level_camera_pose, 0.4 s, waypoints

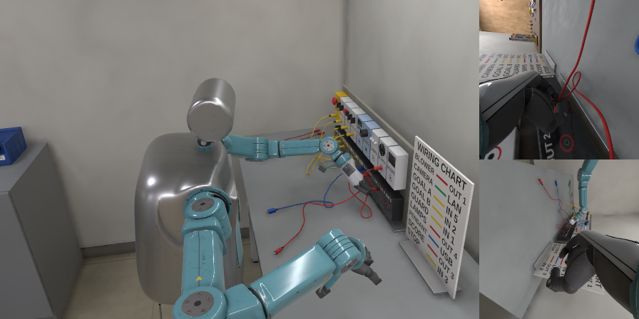R 249 692 783, 67 74 6, -9 0 100, 15, tips 17 26 106, 17 68 108, 6 43 74. L 405 854 1393, 66 75 6, -9 0 100, 0, tips 18 -38 104, 19 -52 106, 6 -43 71. Base. Camera 921, -4 44 90, 100 9 0
R562673446567574506491500600015t500500500i500500500m500500500 L601713598566575506491500600000t500500500i500500500m500500500 B500500500

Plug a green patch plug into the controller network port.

R563673446567574506491500600015m500500499 L604713599567574506491500600000t501486493i503513492m500500496
